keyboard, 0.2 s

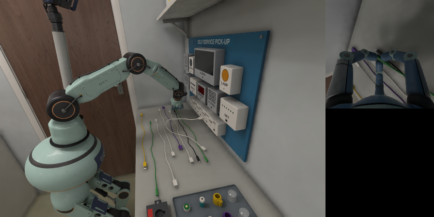R 56 502 1087, -9 80 60, 13 60 -79, 10, tips 0 -15 132, 11 5 132, -11 5 132. Base. Camera 539, -4 42 91, 100 9 0

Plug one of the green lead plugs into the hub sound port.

> a5 r2 s1 i4 e3 j1 x10
